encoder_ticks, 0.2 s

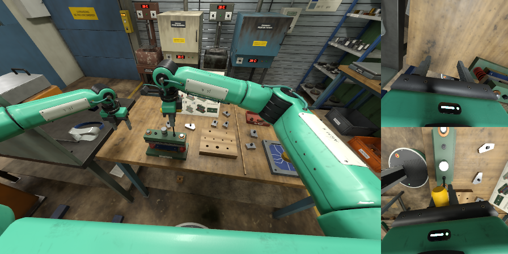R joints 88 4 -79 88 -92 101 169, 534 105 230, 0 0 -100, 100 8 0, 19. L joints 88 62 -95 97 -92 83 -140, 593 397 115, 0 0 -100, 8 -100 0, 68. Torso joints 680. Base. Head 3 46. Camera 136 7 612, 69 3 -72, 5 -100 0
3052,2092,1149,3048,1000,3192,3973,19,3051,2750,962,3153,1003,2990,458,68,680,0,0,2048,2081,2568

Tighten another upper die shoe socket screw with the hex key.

3062,2092,1154,3046,1010,3199,3888,11,3052,2750,962,3154,1003,2990,458,68,680,0,0,2048,2082,2568
